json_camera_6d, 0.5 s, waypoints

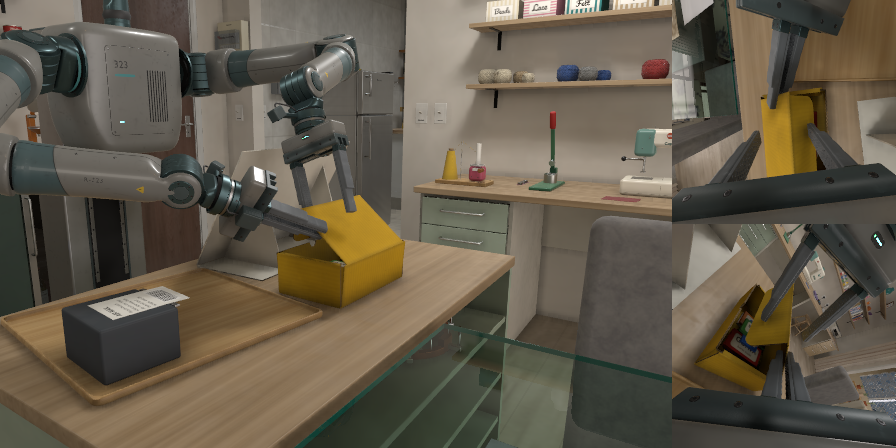R -33 9 956, 83 30 46, 53 -67 -52, 6. L -12 -21 1012, 22 97 -13, -80 26 55, 86. Base. Camera 345, 0 -98 -21
{"right": {"position": [-0.033, 0.009, 0.956], "rotation": [-0.154, -0.682, 0.715, 0.530, -0.668, -0.522], "gripper": 0.006}, "left": {"position": [-0.012, -0.021, 1.012], "rotation": [-0.561, 0.015, -0.828, -0.798, 0.255, 0.546], "gripper": 0.086}, "base": [0.000, 0.000, 0.000]}

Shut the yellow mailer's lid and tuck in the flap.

{"right": {"position": [-0.040, 0.019, 0.963], "rotation": [-0.203, -0.605, 0.770, 0.444, -0.757, -0.478], "gripper": 0.007}, "left": {"position": [-0.015, -0.001, 1.016], "rotation": [-0.627, 0.003, -0.779, -0.753, 0.255, 0.607], "gripper": 0.085}, "base": [0.000, 0.000, 0.000]}
